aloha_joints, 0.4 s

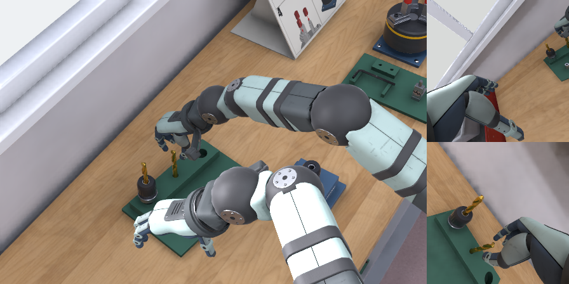R joints 123 4 -22 72 -17 -13 9, 665 -340 114, -1 0 -100, 99 -17 -1, 17, tips 13 18 105, 12 59 106, 6 36 62, -8 33 56. L joints 152 -2 58 84 60 -28 -4, 509 -18 347, 0 0 -100, -100 0 0, 81, tips 13 10 103, 18 -89 104, 3 -89 105, -11 -90 102. Torso joints 730. Base. Camera 258 470 1229, 23 -59 -77, -94 -35 -1
[2.661, -0.029, 1.020, 1.465, 1.053, -0.497, -0.070, 1.00, 0.013, 0.010, 0.103, 0.018, -0.089, 0.104, 0.003, -0.089, 0.105, -0.011, -0.090, 0.102, 2.139, 0.072, -0.388, 1.252, -0.296, -0.231, 0.165, 0.21, 0.013, 0.018, 0.105, 0.012, 0.059, 0.106, 0.006, 0.036, 0.062, -0.008, 0.033, 0.056, 0.730, 0.000, 0.000, 0.000]

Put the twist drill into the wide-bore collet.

[2.662, -0.029, 1.021, 1.466, 1.053, -0.497, -0.070, 1.00, 0.013, 0.010, 0.103, 0.018, -0.089, 0.104, 0.003, -0.089, 0.105, -0.011, -0.090, 0.102, 2.126, 0.072, -0.385, 1.255, -0.291, -0.215, 0.165, 0.15, 0.013, 0.021, 0.105, 0.013, 0.057, 0.105, 0.006, 0.036, 0.062, -0.008, 0.034, 0.056, 0.730, 0.000, 0.000, 0.000]
